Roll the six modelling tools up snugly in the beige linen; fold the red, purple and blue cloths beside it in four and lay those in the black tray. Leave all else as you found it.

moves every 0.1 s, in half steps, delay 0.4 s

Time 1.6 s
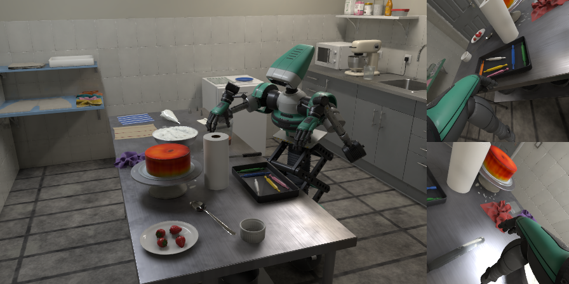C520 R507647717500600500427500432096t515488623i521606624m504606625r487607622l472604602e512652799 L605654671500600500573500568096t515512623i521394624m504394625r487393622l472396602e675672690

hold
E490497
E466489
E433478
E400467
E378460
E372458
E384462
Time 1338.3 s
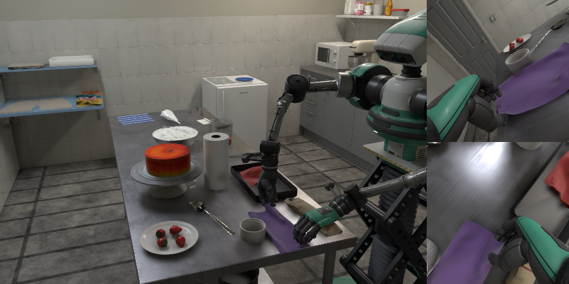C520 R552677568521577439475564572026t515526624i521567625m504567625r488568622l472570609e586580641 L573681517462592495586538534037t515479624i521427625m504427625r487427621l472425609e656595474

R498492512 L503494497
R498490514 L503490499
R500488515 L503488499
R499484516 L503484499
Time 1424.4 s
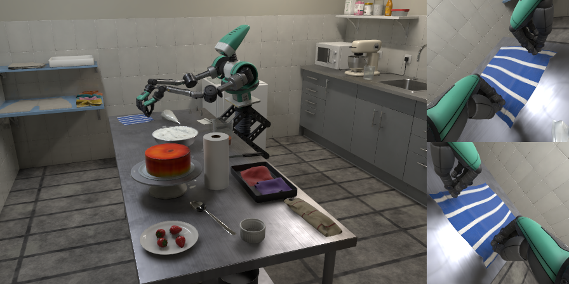C520 R367677928497600498430497429000t515547623i522554626m504548625r488551621l473553609e450639998 L384677890497600500600503499000t514451623i522449626m504453624r488449621l472447609e493640879

R500502500t501509496i498489496e490524505 Lt502497499i499507497m501500500e493520491
Rt501507497i498491496m500499499e493512502 L500500500t502494498i499508497
R502498501t501508497i498490496 L502498501t502492497i498509497m500501500
Rt502510496i499489496 Lm500502499
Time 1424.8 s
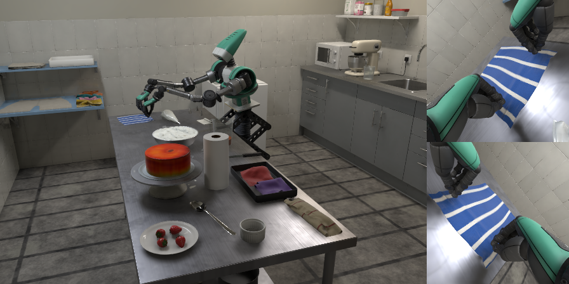C520 R366677928497600498430497429000t515548623i522554627m504548624r488551621l473553609e446647999 L384677890496600500600504499000t514451623i522447626m504452624r488449621l472447609e491648876

Rt502513495i499487495m500498499 L502500501t502496498i498508497m500501499
Rt502511495i498488495 Lt502499500i499506498m500499500
Rt502509496i498489496 Lt502498499m501500500
Rm501498499 Lt502495498i498508497m500501500
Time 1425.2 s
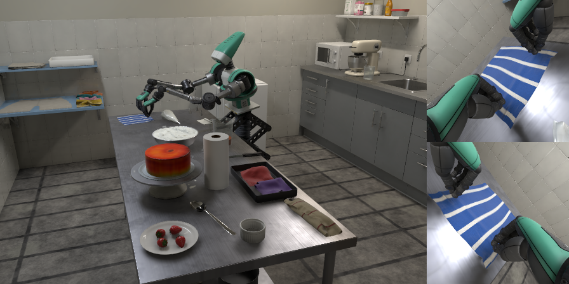C520 R366676928497600498430497429000t515548623i522554626m504548624r488551621l473553609e445649999 L384677890496600500600504499000t514450622i522448626m504452624r488449621l472447609e491649874

Rt502510496i498488496 Lt502496498i498508497m500501500
R500500500t502507497i498491497m500501500r500503501l499502500 Lt501500499i499504498m500497500r499497501l499497501
Rt501490501i500507500m500511501r500509501l498511501 L500502500t501514502i500489501m500489501r499491501l498491502
R498502499t500473502i501520499m500522502r499526501l499522501 L498502499t502524503i501478500m500472502r499474501l499476501
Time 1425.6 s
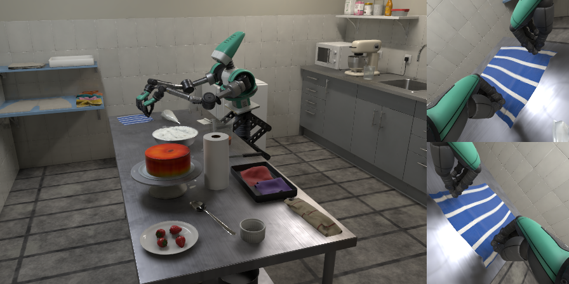C520 R366677928498600498430497429000t515548623i522554626m504548624r488551621l473553609e445649999 L384677890497600500600503499000t514451622i522447626m504452624r488449621l472447609e491649875

R496504499t500468502i501525499m499526502r500527499l501525500 L499502497t501531504i499475500m499469502r500473499l501476499
R496502499t500474501i499519499m500517500r500519499l501517499 L499502497498500499500t500526501i499485499m500479500r501481499l501485499
R496500499501502498500i499510499m500512499l501509498 L499502496i499491499l501491498
R494502498 L499502497501500498500i499496499
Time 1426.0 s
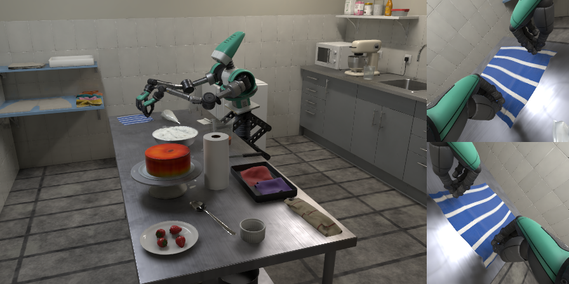C520 R366677928498600498430497429005t515539624i522560626m504558625r487562623l471564611e445649999 L384677890497600500600503499006t515460624i522438627m504441625r487438623l471436611e490649875

R494504500i500501500 L499502497501500498500
R494502498 L497502497
R494502498 L497502497
R496502499 L497502497
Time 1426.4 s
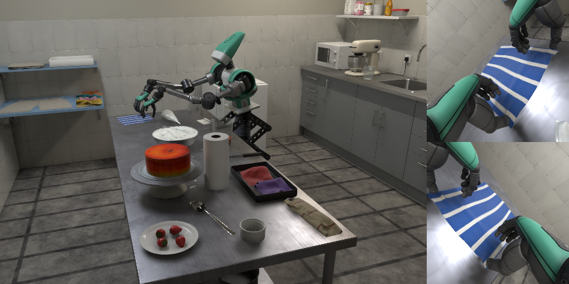C520 R365678928499600498429498430050t515514625i521580625m504579625r487580622l472582609e445647999 L383678890497600500600503499050t515485625i521421626m504420625r488420622l472418609e490649875

R496504499501502498500 L499504497
R496506499 L499506497
R498512499 L500510500
R500514500 L502514501
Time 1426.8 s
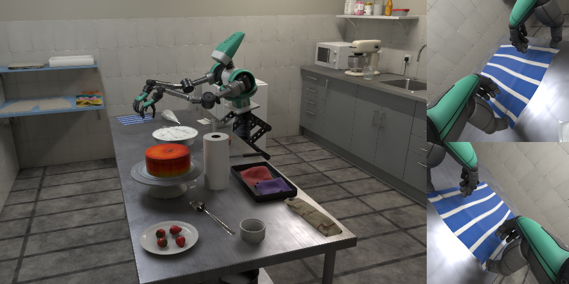C520 R364678927499600499429498430052t515513625i521580625m504580625r487580622l472582609e445646997 L383679889498600500600502499052t515486625i521420625m504420625r488419622l472417609e490648876

R502516501 L502516501
R502514501 L502516501
R500512500 L500512500
R500506500 L500506500
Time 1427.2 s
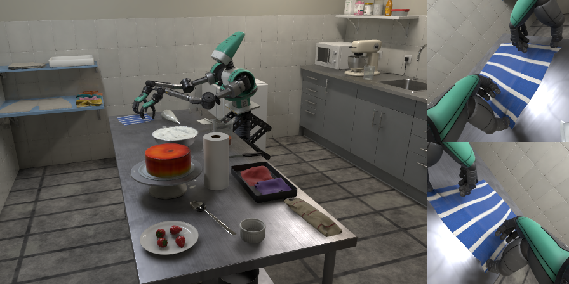C520 R363681927499600499428499430052t515513625i521580625m504580625r487580622l472582609e446646996 L382681889498600500600502499052t515486625i521420625m504420625r488419622l472417609e490649876

hold
hold
hold
R500502500 L500502500
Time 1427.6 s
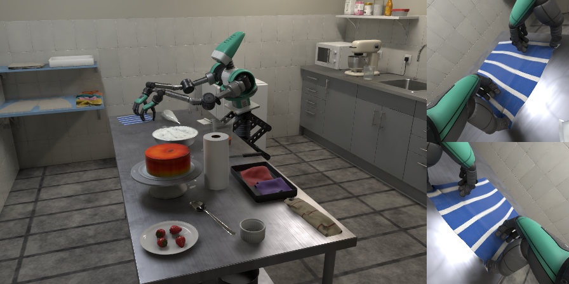C520 R364683927499600499428499430052t515513625i521580625m504580625r487580622l472582609e446647996 L383683889498600500600502499052t515486625i521420625m504420625r488419622l472417609e490650876

R500504500 L500504500t499501500
R500508500 L500506500
R500510500 L500508500
hold
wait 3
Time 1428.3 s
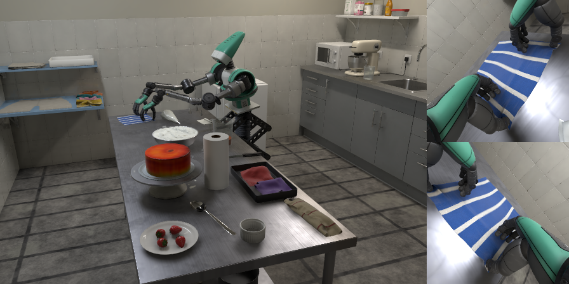C520 R364683927499600499428499430052t515513624i521580625m504580625r487580622l472582609e446647996 L383683889498600500600502499052t515486624i521420625m504420625r488419622l472417609e490650876

Rt500505500i500495500m500495500r500495500l500493500 L498510499t500495500i500505500m500505500r500505500l500507500
R496510499
R495510496t500505500i500495500r500495500l500493500 L496508499i500505500m500505500r500505500l501507500
R493510495t500505500i500495500m500495500r500495500l500494500 L492508497t501496500i500505500m500505500r500505500l501506500
R493510495i500495500r500495500l500494500 L490510499500500500500t501496500i500505500m500505500r500505500l500506500
R493510495t501505500i500495500m500496500r500495500l500494500 L490510499t501496500i500505500m500505500r500505500l500505500
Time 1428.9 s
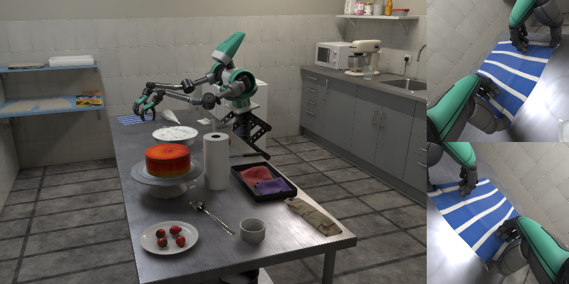C520 R364683927499600499428499430048t515514624i521578626m504577625r487578622l472579609e446647996 L383683889498600500600502499048t514486624i521422625m504422625r488422622l472421609e490650877

R493510495t501505500i500494500m500496500r500495500l501494500 L492510499t501495500i500505500m500505500r500505500l500505500
R491510495t501505500i500494500m500496500r500495500l501495500 L492510499t501495500i500505500m500505500r500505500l500505500
R491510495t501505500i500494500m500496500r500495500l500495500 L490510499500500500500t501495500i500505500m500505500r500505500l500505500
R493510495t501505500i500494500m500496500r500495500l500496500 L490510499t501495500i500505500m500505500r500505500l500504500
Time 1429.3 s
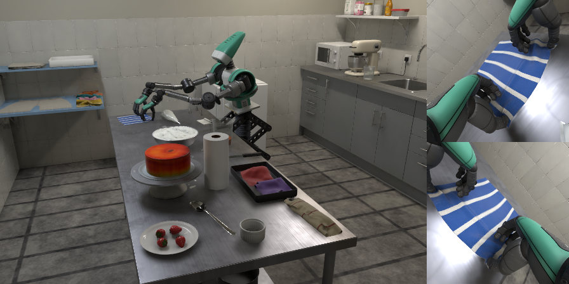C520 R363683926499600499428499430039t514517624i521572626m504572625r487572622l472571609e446645994 L382683889498600499600502498039t514482624i521428625m504429625r488428622l472429609e489649878

R493510495t500505500i500494500m500496500r500495500l500496500 L490510499t500495500i500505500m500505500r500505500l500504500
R493510495t500505500i500494500m500496500r500495500l500496500 L492510499t500495500i500505500m500505500r500505500l500504500
R493512495t500505500i500494500m500496500r500495500l500496500 L492510497t500495500i500505500m500505500r500505500l500504500
R493510495t500506500i500494500m500496500r500494500l500496500 L492510497t501494500i500505500m500505500r500505500l500504500
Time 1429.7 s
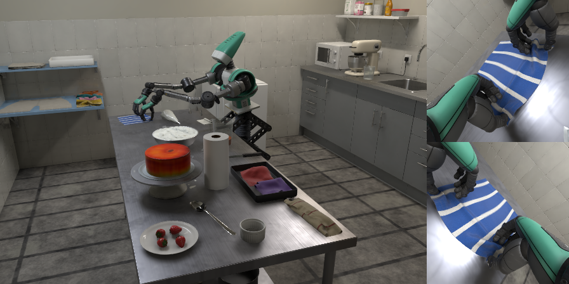C520 R362683925499600499428499430029t515521624i521564626m504567625r487565622l472564609e446643992 L380683889499600499600501498029t515479624i521435625m504435625r488434622l472435609e487647880

Rt501506500i500494500m500496500r500494500l500496500 L494512498t501494500i500505500m500505500r500505500l500504500
R496512499t501506500i500493499m500496500r500494500l500496500 Lt501494500i500505500m500505500r500505500l500504500
Rt500505500i500493499m500495500r500494500l500496500 Lt501494500i500506500m500505500r500505500l500504500
Rt500505500i500494498m500495500r500494500l500496500 Lt500495500i500506500m500505500r500505500l500505500
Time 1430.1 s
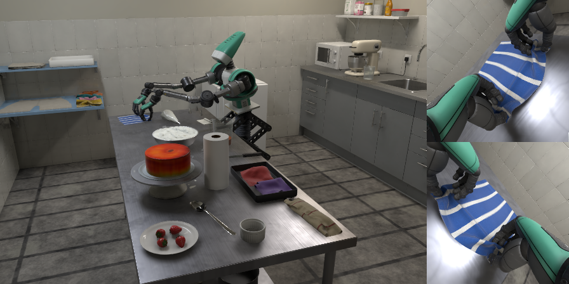C520 R361683924499600499428499430018t514526624i521557626m504562625r487559622l472559609e446641990 L379683889499600499600501498018t514474624i521441625m504441625r488441622l472440609e486646881

Rt500505500i500496499m500495500r500494500l500495500 Lt500495500i500506499m500505500r500505500l500505500
Rt500506500m500495500 Lt500495500i500506498m500506500r500505500l500505500
Rt500507500m500495500l501497500 Lt500495500
Rt500504499m500495500
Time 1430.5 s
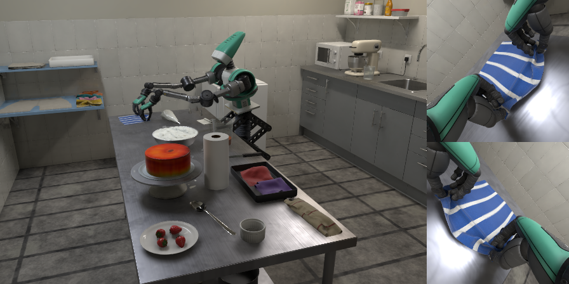C520 R361683924499600499428498430005t515533624i521550625m504556625r487552622l472554609e446641989 L378683889498600499600502498005t515467624i521447626m504447625r488447622l472445609e486646881

Rt501505499m500499500 Lt501494498m500502499
Rt501510497i499495498m500498499 Lt501489496i499506498m501503498
Rt502514496i499493497m500498498 Lt501486496i499507498m501504498
R497512501t502519494i498490496m501496498 L499510497t502482494i499510496m501505497
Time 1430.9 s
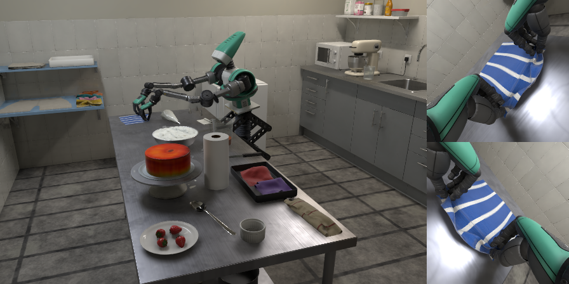C520 R361683924499600499428498430000t514535625i522549625m504551626r487547622l472549609e446641989 L378683889498600499600502498000t515464625i521450625m504452626r488452622l472451609e486646881

R497510501t503521492i498489495m501495497 Lt502481493i499510496m500506497
R498508499 Lt502480493i499510496
Ri499488495
Rt503520493 L499508496
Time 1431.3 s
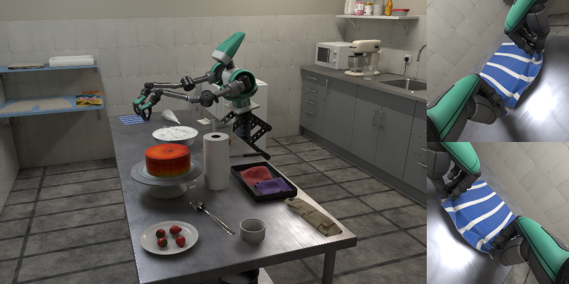C520 R361683924499600499428498430000t514537625i521549625m504550625r487547622l473549609e446641989 L378683889498600499600502498000t515464625i521451625m504452626r488453622l472451609e486646881

hold
hold
hold
hold
R499506502 L501506498
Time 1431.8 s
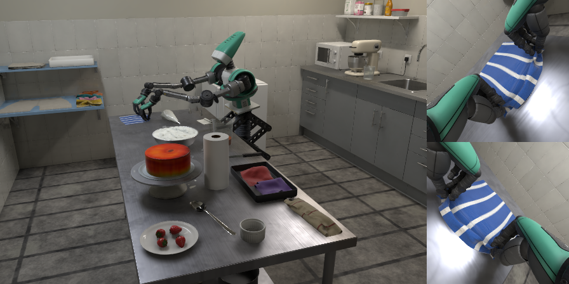C520 R361683924499600499428498430000t514537625i520549625m504550625r487547622l473549609e446641989 L378683889498600499600502498000t515463625i521452625m503453626r488453622l472451609e486646881

R499504502 L501504498
R499500502 L499500497t502480493
R499496502 L501496498
R499492502 L501492498
R502488501 L503488499
R504484501 L503484499
R505482504 L503482499
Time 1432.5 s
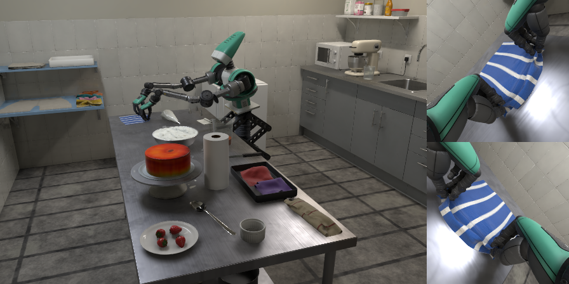C520 R361683924499600499428499430000t514537625i520549625m504550625r487547622l473549609e446641990 L378683889498600499600501498000t515463625i521451625m503453626r488453622l472451609e486646881

R504480506 L503482499
R503480503 L503482499
R504482501 L503482499
R502482501 L504482501
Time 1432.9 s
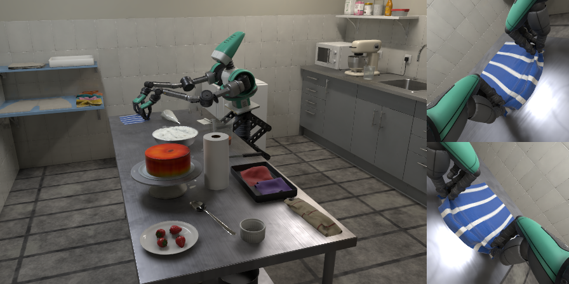C520 R361680924499600499428499430000t514537625i520549625m504550625r487547622l473549609e446641991 L379681889498600499600502499000t515463625i521451625m503453626r488453622l472451609e487646880

R501482504 L504482501
R502482505 L503482499
R502486505 L503486499
R503490503 L502490501
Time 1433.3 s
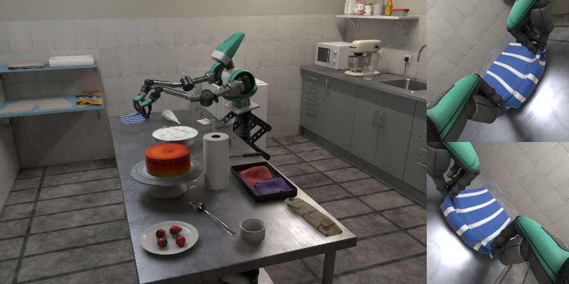C520 R362676925499600499428499430000t514537625i520549625m504550625r487547622l473549609e445641992 L379677888498600499600502499000t515463625i521451625m503453626r488453622l472451609e487644879

L500494500
R502498501
hold
hold
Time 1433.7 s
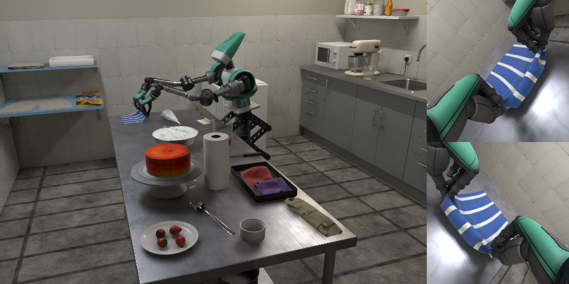C520 R362673926499600499428499430000t514537625i520549625m504550625r487547622l473549609e445640993 L380674888498600499600501499000t515463625i521451625m503453626r488453622l472451609e487643879

hold
hold
hold
hold
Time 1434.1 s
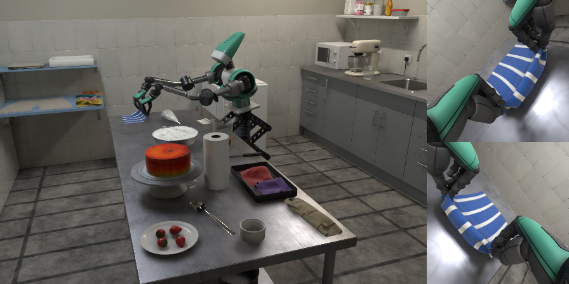C520 R362673926499600499428499430000t514537625i520549625m504550625r487547622l473549609e445640993 L379673888499600499600501499000t515463625i521451625m503453626r488453622l472451609e486643879

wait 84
R501492498 L503492499
R503476499499500502500e505472498 L503474499e503474503
R503456499e513444492 L503456499499500502500e506448513
R502444501e520422486 L501444503e508432520
